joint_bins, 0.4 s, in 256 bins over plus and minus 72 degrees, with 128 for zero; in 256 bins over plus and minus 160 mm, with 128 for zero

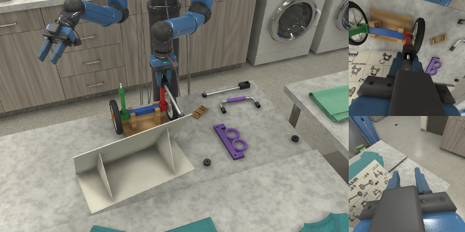R joints 29 -3 127 4 -59 -3, 527 -445 412, 82 -38 -43, -42 -91 0, 40. L joints -34 19 90 0 -108 -131, 462 -46 234, 0 0 -100, -24 97 1, 27. Torso joints 842. Base. Camera 1556 -111 1062, -73 7 -68, 10 100 0

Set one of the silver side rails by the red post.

128 128 128 128 128 128 109 128 128 128 128 129 128 38 128 128 128 128
